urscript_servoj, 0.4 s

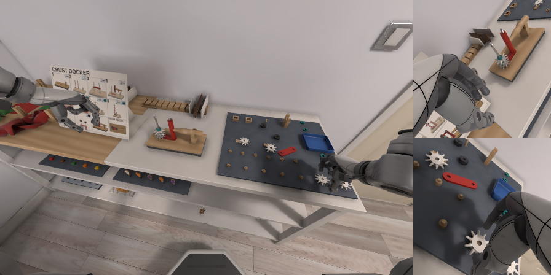R joints 103 111 -128 134 -136 42 -106, 408 -431 35, 0 0 -100, 98 -18 0, 28, tips 15 20 122, 17 82 124, 7 47 80, -11 43 71. L joints 117 107 -126 107 -55 43 145, 511 406 204, 0 0 -100, -78 62 0, 30, tips 15 -28 135, 26 -74 136, 7 -74 135, -11 -44 71. Torso joints 630. Base. Head 0 46. Camera 134 0 530, 70 0 -72, 0 -100 0
servoj([1.7967, 1.9401, -2.2419, 2.3308, -2.3682, 0.7368, -1.8514]) # right
rq_move(186) # right
set_thumb([0.015, 0.020, 0.122]) # right
set_index([0.017, 0.082, 0.124]) # right
set_middle([0.007, 0.047, 0.080]) # right
set_ring([-0.011, 0.043, 0.071]) # right
servoj([2.0370, 1.8638, -2.2022, 1.8705, -0.9533, 0.7572, 2.5229]) # left
rq_move(182) # left
set_thumb([0.015, -0.028, 0.135]) # left
set_index([0.026, -0.074, 0.136]) # left
set_middle([0.007, -0.074, 0.135]) # left
set_ring([-0.011, -0.044, 0.071]) # left
set_torso([0.630])
set_base([0.000, 0.000, 0.0000])
set_head([0.0024, 0.7970])

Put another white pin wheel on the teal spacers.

servoj([1.7744, 1.9107, -2.2522, 2.3306, -2.4237, 0.7279, -1.7891]) # right
set_thumb([0.015, 0.021, 0.122]) # right
set_index([0.017, 0.081, 0.124]) # right
set_ring([-0.011, 0.043, 0.070]) # right
set_base([0.000, 0.000, 0.0002])
set_head([0.0035, 0.7967])
